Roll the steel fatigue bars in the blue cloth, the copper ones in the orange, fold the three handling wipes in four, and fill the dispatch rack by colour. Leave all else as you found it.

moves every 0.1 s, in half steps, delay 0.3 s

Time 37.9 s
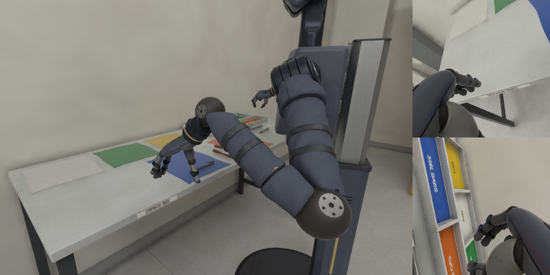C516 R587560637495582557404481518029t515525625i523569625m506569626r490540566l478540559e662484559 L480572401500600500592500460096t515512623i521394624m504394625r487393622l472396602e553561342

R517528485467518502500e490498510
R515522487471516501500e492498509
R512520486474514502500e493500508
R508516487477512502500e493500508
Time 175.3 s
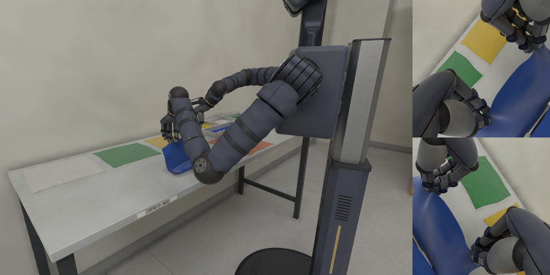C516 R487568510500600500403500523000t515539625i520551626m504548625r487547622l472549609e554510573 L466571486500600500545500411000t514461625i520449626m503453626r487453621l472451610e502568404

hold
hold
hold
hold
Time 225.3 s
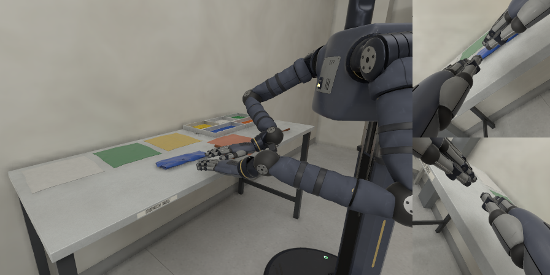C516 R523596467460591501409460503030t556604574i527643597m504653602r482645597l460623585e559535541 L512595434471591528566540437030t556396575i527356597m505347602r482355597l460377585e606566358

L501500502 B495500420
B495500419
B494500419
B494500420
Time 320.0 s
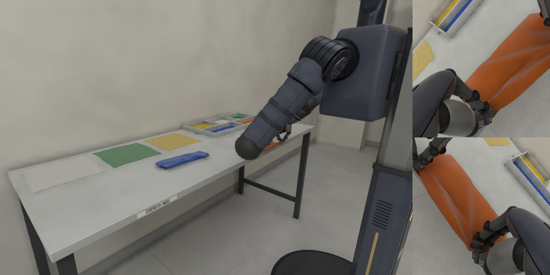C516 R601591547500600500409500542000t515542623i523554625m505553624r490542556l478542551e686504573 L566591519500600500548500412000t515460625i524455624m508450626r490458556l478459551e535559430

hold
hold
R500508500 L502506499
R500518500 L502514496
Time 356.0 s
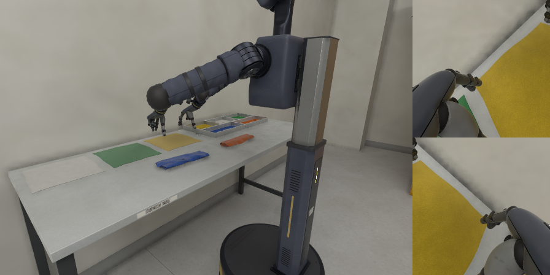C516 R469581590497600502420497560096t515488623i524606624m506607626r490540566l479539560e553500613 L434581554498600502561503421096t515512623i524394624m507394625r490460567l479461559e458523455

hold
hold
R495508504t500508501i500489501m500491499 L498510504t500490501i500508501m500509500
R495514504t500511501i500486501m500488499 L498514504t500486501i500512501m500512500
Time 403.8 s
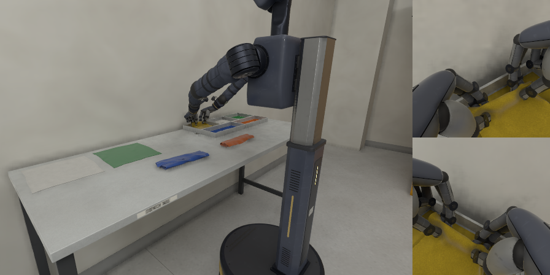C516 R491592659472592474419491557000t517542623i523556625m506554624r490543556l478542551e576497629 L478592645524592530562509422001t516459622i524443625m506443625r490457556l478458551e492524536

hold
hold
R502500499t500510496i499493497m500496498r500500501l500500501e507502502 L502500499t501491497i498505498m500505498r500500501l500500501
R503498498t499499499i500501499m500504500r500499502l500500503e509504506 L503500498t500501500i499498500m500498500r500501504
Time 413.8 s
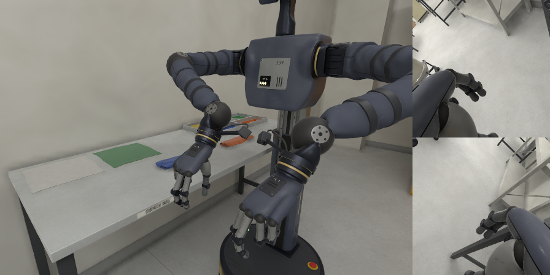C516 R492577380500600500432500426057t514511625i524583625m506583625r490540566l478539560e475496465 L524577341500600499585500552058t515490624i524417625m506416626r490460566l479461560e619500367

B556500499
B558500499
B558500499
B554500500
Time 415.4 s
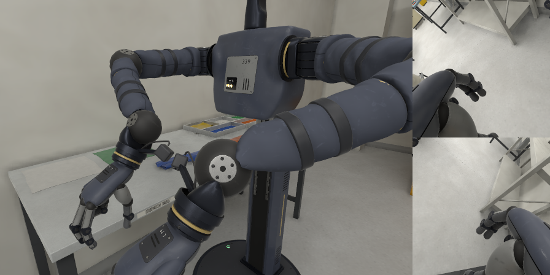C516 R450577349500600500428500431057t514511625i524583625m506583625r490540566l478539560e438496434 L479577308500600500588500547058t515490624i524417625m506416626r490460566l479461560e577500328

R500500503 B500500444
B500500438
B500500433
L500498503 B500500430
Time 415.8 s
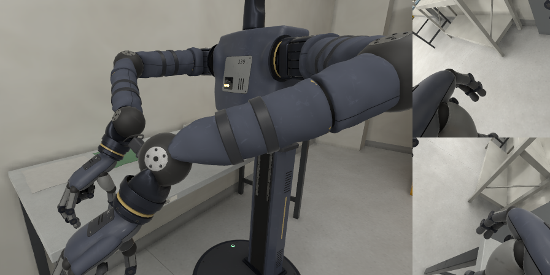C516 R435577364500600500419500442057t514511625i524583625m506583625r490540566l478539560e435496448 L458577320500600500594500534058t515490624i524417625m506416626r490460566l479461560e559500325

R500498503 B500499427
B500499423
B500499420
B500499418
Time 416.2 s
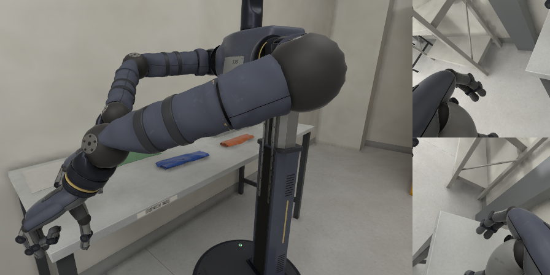C516 R417577389500600500409500460057t514511625i524583625m506583625r490540566l478539560e434496471 L430577341500600500599500514058t515490624i524417625m506416626r490460566l479461560e531500326

B500499416
B500499416
B500499416
L501500502 B500499416
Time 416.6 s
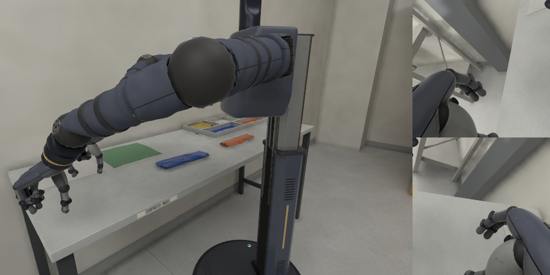C516 R403577423501600500401501483057t514511625i524583625m506583625r490540566l478539560e440496498 L404577373500600500599500490058t515490624i524417625m506416626r490460566l479461560e499500334

B500499417
B499499419
B499499421
L502498499 B500499424
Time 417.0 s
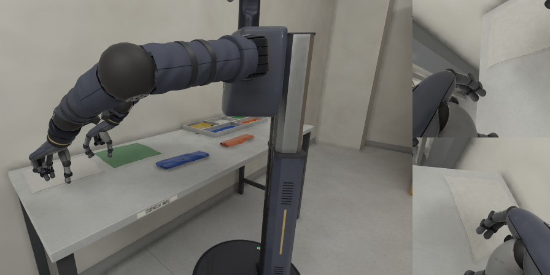C516 R397577461500600500400501508057t514511625i524583625m506583625r490540566l478539560e452496524 L386577413500600500594500465058t515490624i524417625m506416626r490460566l479461560e468500351

B500499427
B499499432
B499499436
B500499441
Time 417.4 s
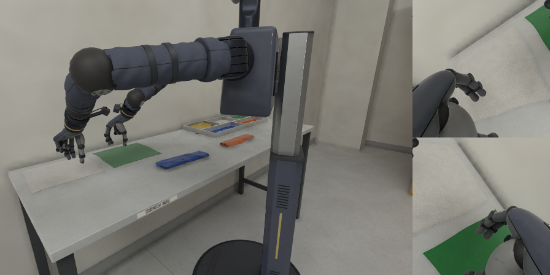C516 R401577497500600500405500531057t514511625i524583625m506583625r490540566l478539560e469496545 L379577452500600500583500444058t515490624i524417625m506416626r490460566l479461560e443500373

B500499447
R499500498 L499500498 B499499453
B499499459
B500499465
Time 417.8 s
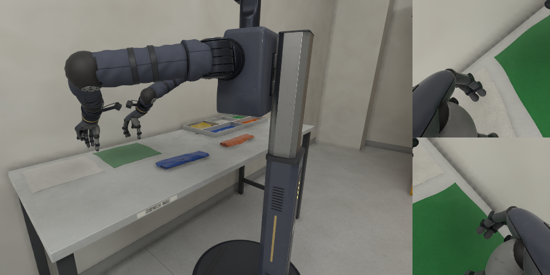C516 R410577524500600500413500549057t514511625i524583625m506583625r490540566l478539560e487496559 L380577484500600500571500429058t515490624i524417625m506416626r490460566l479461560e427500395

B500499472
R499500498 L500500497 B499499480
B499499487
R499498496 B500499493
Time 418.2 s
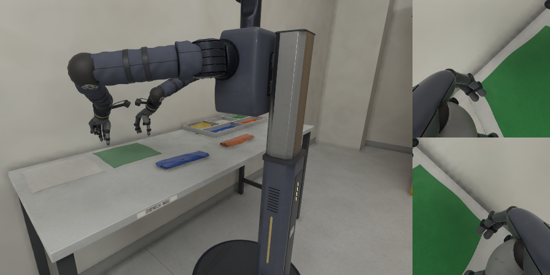C516 R418577540500600500419500559057t514511625i524583625m506583625r490540566l478539560e499496566 L383577504500600500562500421058t515490624i524417625m506416626r490460566l479461560e420500411

L500500497
hold
hold
hold
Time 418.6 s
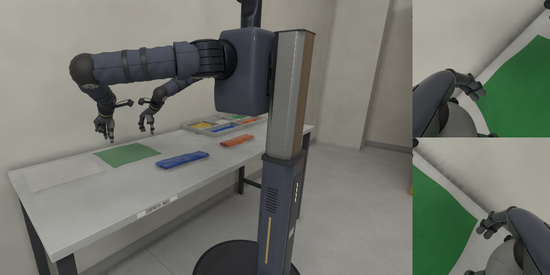C516 R421577544500600500421500562057t514511625i524583625m506583625r490540566l478539560e504496568 L385577509500600500559500419058t515490624i524417625m506416626r490460566l479461560e418500417

R499510496 L499510496 B500500500
R497522492500498500500 L497524492
R494532492 L496532488500498500500
R491536492500498500500 L496534488
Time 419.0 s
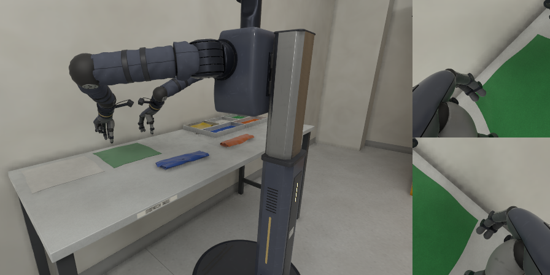C516 R420577544500600500421500562057t514511625i524583625m506583625r490540566l478539560e504496568 L385577509500600500559500419058t515490624i524417625m506416626r490460566l479461560e418500416

R494540489 L495536486500498500500
R494538489501498502500 L497536485500498500500
R496536491e498542487 L498536487500498500500
R496534491500498500500e506552491 L497534490500498500500
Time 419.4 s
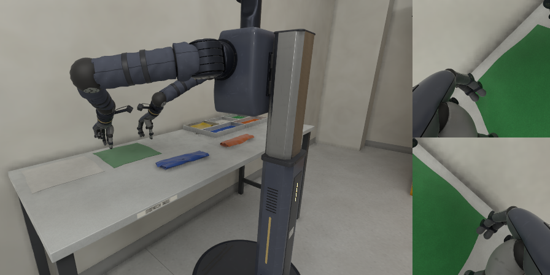C516 R419584542501600499420501560057t514511625i524583625m506583625r490540566l478539560e503501565 L384584506500600500560500420058t515490624i524417625m506416626r490460566l479461560e418503416

R497530492e506544491 L497528492500498500500
R498524497500498500500e504530492 L498522494
R499518498e504524495 L500518497
R500514500e505522496 L502514499
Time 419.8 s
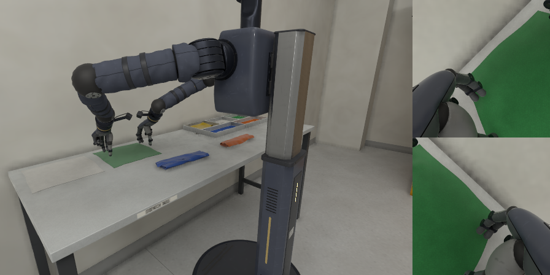C516 R418592540501600500420501559057t514511625i524583625m506583625r490540566l478539560e502510563 L383592504500600500561500421058t515490624i524417625m506416626r490460566l479461560e419506416

R503512500e507520500 L500510500
R501510502e507518500 L500510500
R500510500e505518496 L501510502
R500508500e506516498 L501508502
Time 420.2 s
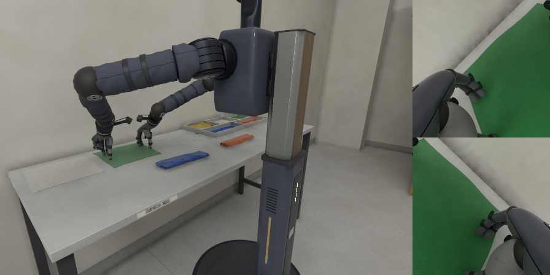C516 R418596539501600500419501559057t514511625i524583625m506583625r490540566l478539560e503516561 L383595503500600500561500421058t515490624i524417625m506416626r490460566l479461560e419508417

R499508498e505516496 L500506500
R502508499e506518498 L502506499
hold
Rt501499499 L500506500
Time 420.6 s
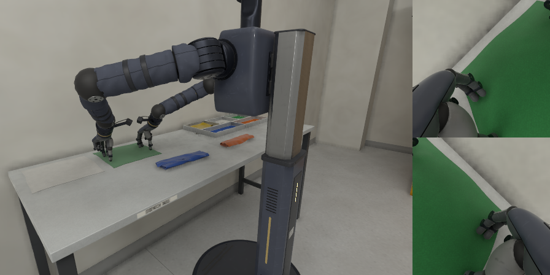C516 R418597539500600500419500559057t514511625i524583625m506583625r490540566l478539560e504519561 L383597503500600500561500421058t515490624i524417625m506417625r490460566l479461560e419509417

R500508500
Rt502499500
Rt501505500i500496500m500496500 Lt500495500i500505500m500504500
Rt500512500i500489500m500488500 Lt500488500i500512500m500512500
Rt501507500i500497500m500498500e503512498 Lt501493500i500503500m500503500l500500499
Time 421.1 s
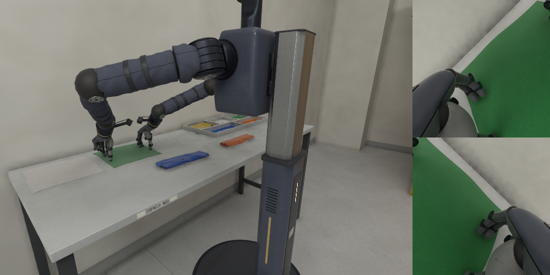C516 R418597539500600500419500559058t515510624i524583625m506583625r490540566l478539560e505521561 L383597503500600500561500421058t515490624i524417625m506417625r490460566l479461560e419510417

Rt501513499i500494500m500496500r500500497l501500498 Lt501486498i499505499m500505499r500500497l500500498
Rt501518497i499492499m500494498 Lt502482497i499507499m500507498l501500497
Rr500500497l501501497 Lr500500497
Rt501512498i499492499m500492499r500500497e503512498 Lt501489498i500508499m500507499r500500497l501499497
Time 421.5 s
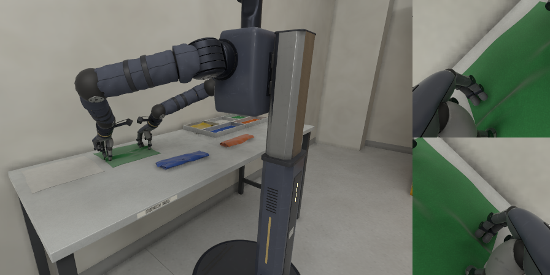C516 R418597539500600500419500559044t515517624i524576625m506577625r490540566l478539560e505522560 L383597503500600500561500421043t515482624i524424625m506424625r490460566l479461559e419510418

Rt501507499i500493499m500494500l501500498 Lt500494499i500507500m500506500r500500497
Rt500502500r500500497l500500498 Lt499499500i500504500m500503500r500500497l500500498
Rt500499501i500497500r500500497l500500498 Lt499503502m500501501r500500497l500500498
R501506502t499485503i500507502m500505502r500500505l500499503 Lm500500501l500500498
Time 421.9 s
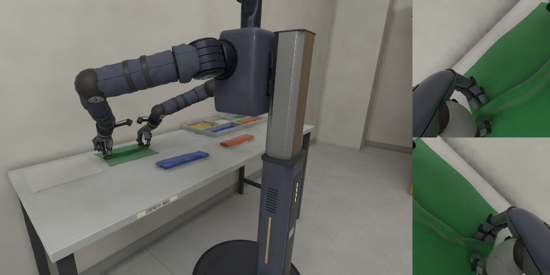C516 R417598539500600500419500559018t516535621i523568624m506569623r490540562l479540556e506523560 L383598504500600500561500421017t517464621i523432624m506432623r490460562l479460556e419510418

Ri500508502m500506502 Lt500504502r500499498l500499499
Rt499488502i500510502r500501504 Lt500503501i500501501r500498500
Rt499493501m500503501r500500502l500500502 Lr500499501l500500501
Rt499495501i501506501m500503501r500500501 Lt500503501m500500501r500500503l500500502
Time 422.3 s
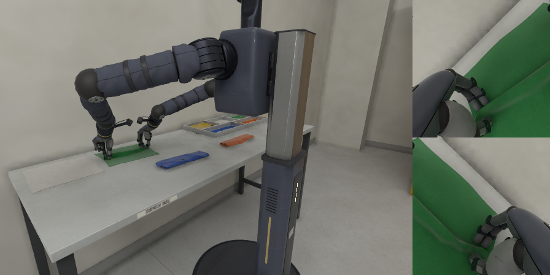C516 R417598539500600500419500559022t516530623i523567624m506568624r490540562l479539556e506524560 L383598504500600500561500421017t515466623i523434624m506434624r490460559l479460553e419510418

Ll500501503
Rt500497501i501503501 Lr500500503
Ll500500502
Rt500496500i500503500m500502500 Lr500500502l501500502
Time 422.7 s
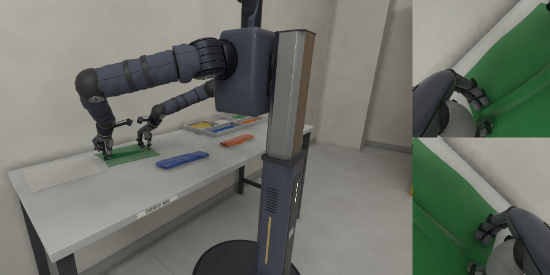C516 R417597539500600500419500559036t515522624i524573626m506571625r490540566l479539559e506524560 L383597503500600500561500421019t515469624i524435625m506434625r490459560l479460554e419510418

Rt500487499i500512499m500512499
Rt500483499i500516499m499515499 Lr500500502
Rt500483499i500516499m499515500 Ll500500501
Rt500485499i500512499m499510500 L499506498
Rm500506500
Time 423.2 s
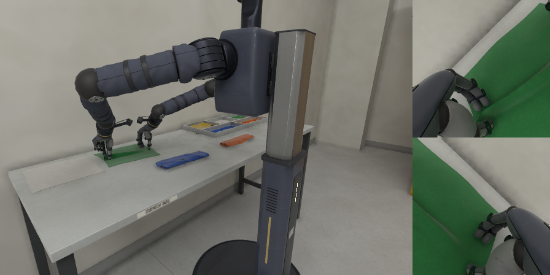C516 R417597539500600500419500559045t515518624i524578625m506578625r490540566l479539559e506523560 L383597503500600500561500421019t515469624i524435625m506435625r490459563l479461558e419510418

Rt500498501i500499501m500502501
Rt500512501i500491501m501496501r500500498l500500499
Rt501520499i499487500m500492500r500500497l501500497
Rt501520499i499488500m500492500
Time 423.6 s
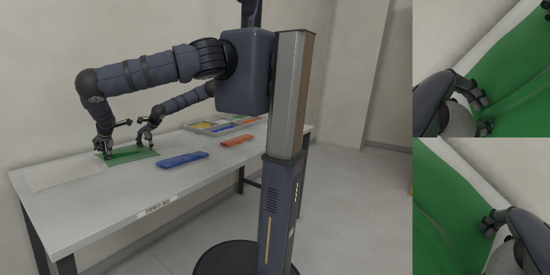C516 R418598539500600500419500559068t515506623i524591624m506586624r490540566l479539559e506524560 L383597503500600500561500421019t515469624i524435625m506435625r490459565l479461558e419510418

Rt501515498i499491500m500492499r500500497l501501497
Rt500506500i500493500m500494500r500500497l501500497
Rt500501500l500500498
Rt499498501r500500497l500500498
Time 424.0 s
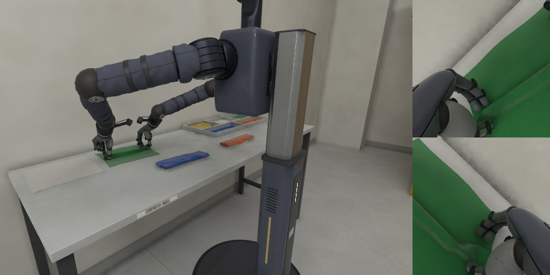C516 R417597539500600500419500559040t516524623i523580625m506578624r490540563l479539557e506524560 L383597503500600500561500421019t516469624i524435625m506435625r490459565l479461558e419510418

Rt499497501i500497500m500499501
R502506499r499501499l500501499
Rl500501501
Rm500499500r500501502l500500502
Rr500501503l500500503
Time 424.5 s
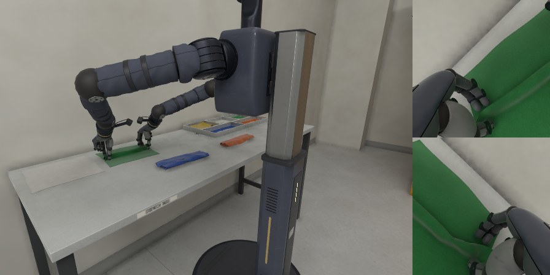C516 R417597539500600500419500559032t515527623i523575625m506573624r491540559l479540554e506524560 L383597503500600500561500421019t516469624i523435625m506435625r490459565l479461558e419510418

Rt500497500r500500503
Rl501499502
R500508500r500500502
R500508500500500500500t500498501l501499501
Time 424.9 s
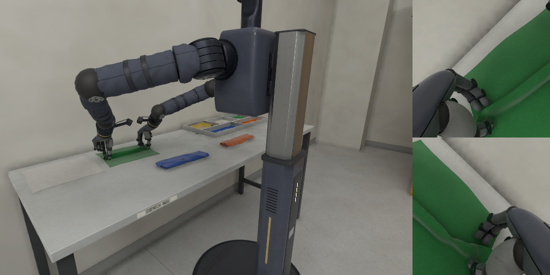C516 R417597539500600500419500559031t515527624i523573625m506572625r490541562l478540556e506524560 L383597503500600500561500421019t516469624i523435625m506435625r490459565l479461558e419510418

R501510502r500500501l500500501
R503510500501500502500
Rr500500501
hold
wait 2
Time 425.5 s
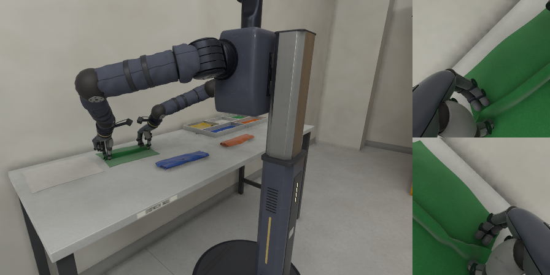C516 R417597539499600500419499559032t515525624i523573625m506572625r490541564l479539558e506524560 L383597503500600500561500421019t516469624i523435625m506435625r490459565l479461558e419510418

Rl500500501
Rt500496500r500500501
hold
Rt500495501m500501501
Rt500495501
Rt500494502i501499501
Rt500494501
Rt500494501m501501500
Rt500494501
Rt501494501i500500499
hold
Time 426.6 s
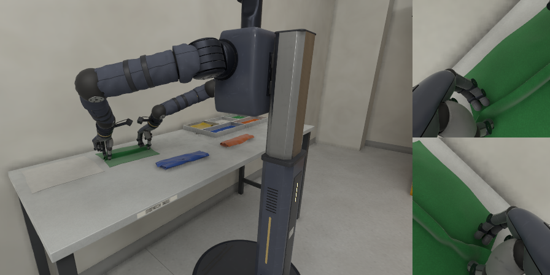C516 R417597539499600501419499559034t515523624i524572626m506572625r490541566l478539559e506524561 L383597503500600500561500421019t516469624i523435625m506435625r490459565l479461558e419510418

R501506502t501494501
R501502502m499500500
R500500500
R502498499
R503496498t500499500
R505498496t500502499
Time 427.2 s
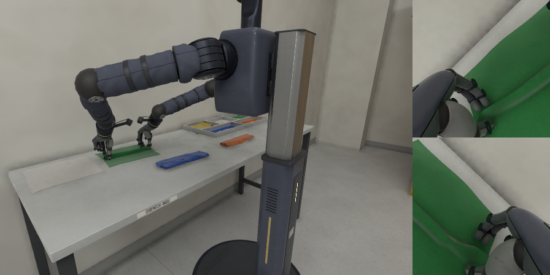C516 R418597539499600500419499559039t516518625i524572625m506573625r490541566l478539559e506524561 L383597503500600500561500421019t516469624i523436625m506435625r490459565l479461558e419510418

R505500494t499504499
R507502492
R507500492
R505500494
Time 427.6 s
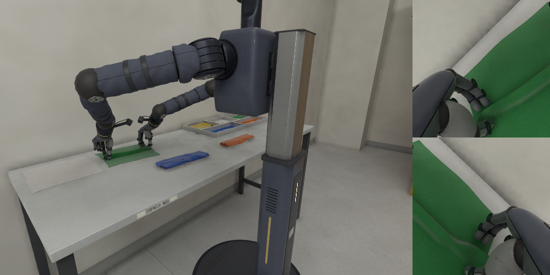C516 R419596539499600501419499559039t516518625i524572625m506573625r490541566l478539559e507523561 L383597503500600500561500421019t516469624i523436625m506435625r490459565l479461558e419510417

Rt500501500
hold
hold
R499504498
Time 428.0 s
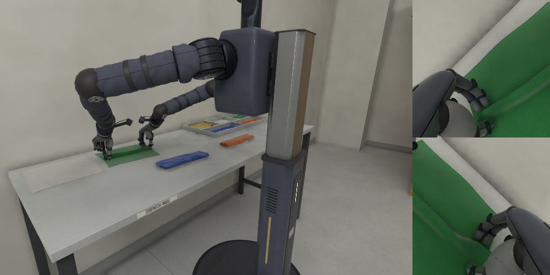C516 R420596537499600501419499559037t515520624i524572625m506573625r490541566l478539559e507524562 L383597503500600500561500421019t516469624i523436625m506435625r490459565l479461558e419510417

R499506498
R498508497
R498508497
R499510498
R497512500
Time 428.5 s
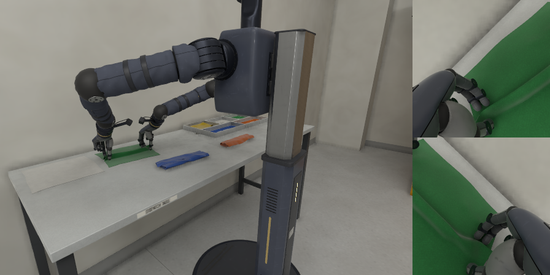C516 R420597537499600501419499559036t515521624i524572625m506573625r490541566l478539559e507524562 L383597503500600500561500421019t516469624i523436625m506435625r490459565l479461558e419510418

Rt502500500
hold
Rt504501501
Rt503503500m500499500
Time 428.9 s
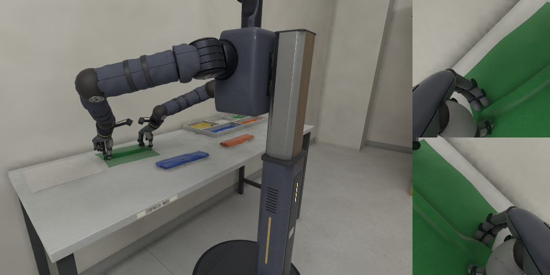C516 R419597536499600501419499559036t513521624i524572625m506572625r490541566l478539559e507524561 L383597503500600500561500421019t516469624i523435625m506435625r490459565l479461558e419510418

Rt503507499i499497500m500497499r500500498l501500499 Lt500499500i500501500m500501500
Rt503513497i499494499m500493498r500500497l501500497 Lt500494498i500503499m500503499
R500510503t502516497i499492499m500492498 L499506498500500500500t501488496i499506498m500506498r499500497l500500498
R498508504501500502500r500500497 Lt501485495i499507498m500507497
Rt501508498i500495499m500495499r500500497l501500498 L500504500501500502500l501500497
R501506502503500500500t501505499i500495499m500496499l501501498 Lr500500497l501499498
